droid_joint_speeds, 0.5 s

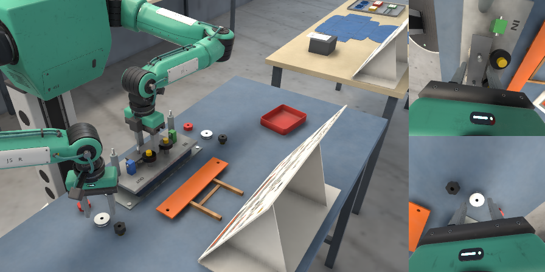R joints 83 55 -98 114 80 -79 -74, 515 -264 42, 1 0 -100, -72 -69 0, 50. L joints 78 16 -88 109 78 -93 2, 464 -31 78, 1 0 -100, 100 0 1, 49. Torso joints 644. Base. Camera 1102 -624 713, -48 66 -57, 81 59 -1

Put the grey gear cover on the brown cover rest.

[0.03, 0.01, 0.03, 0.01, 0.04, -0.04, -0.01, 0.54, 0.00, 0.00, 0.00, 0.00, 0.00, 0.00, 0.00, 0.55, 0.000, 0.000, 0.000, 0.000]
